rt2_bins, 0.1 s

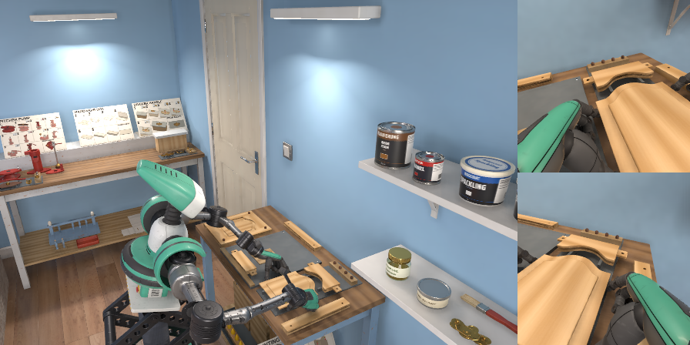R 513 -331 16, -4 49 -87, 100 7 0, 66, tips 15 -9 123, 15 102 124, 6 43 75, -10 40 66, -21 39 60. L 501 -145 15, 4 -49 -87, -100 -8 0, 72, tips 15 12 123, 15 -106 124, 6 -44 74, -10 -40 66, -22 -39 59. Base. Camera -80 -1442 1089, 33 86 -38, 93 -37 -2

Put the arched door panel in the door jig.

0 128 128 128 128 128 128 92 128 128 128 128 127 128 128 128 128 128 128 128 128 128 128 128 128 128 128 128 128 63 128 128 128 129 128 128 128 128 128 128 128 128 128 128 128 128 128 128
